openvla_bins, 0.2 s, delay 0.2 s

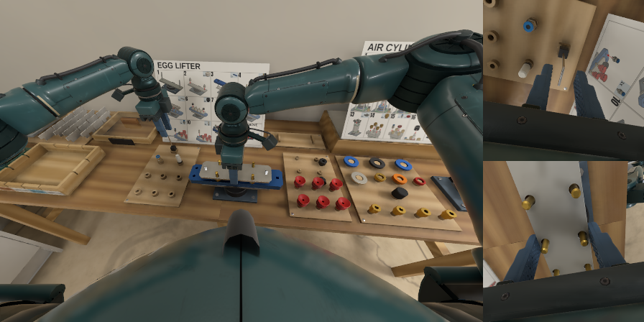R -17 27 465, 0 66 75, -9 75 -66, 60. L -262 -107 558, 0 66 75, 7 -75 66, 29. Base. Head 0 49. Camera 455, 0 -66 -75

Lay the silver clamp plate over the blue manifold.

128 128 129 126 128 128 166 128 128 128 128 128 128 66 128 128 128 128 128
